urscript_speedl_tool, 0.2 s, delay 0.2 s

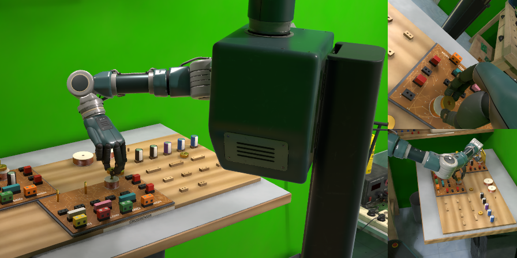R -181 633 1340, 0 100 -1, 67 0 -74, 19, tips 15 28 125, 23 63 125, 7 62 125, -10 43 56, -22 41 51. Base. Camera 705, 2 36 93, 100 -4 0

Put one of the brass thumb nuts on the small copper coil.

speedl(in_tool([-0.002, 0.002, 0.016, 0.00, 0.00, 0.00]), a=5)
rq_move(245)
set_thumb([-0.005, 0.005, -0.005])
set_index([0.005, 0.005, 0.003])
set_middle([-0.005, 0.001, 0.001])
set_ring([0.000, 0.000, 0.000])
set_little([0.000, 0.000, 0.000])
set_base([0.000, 0.000, 0.00])
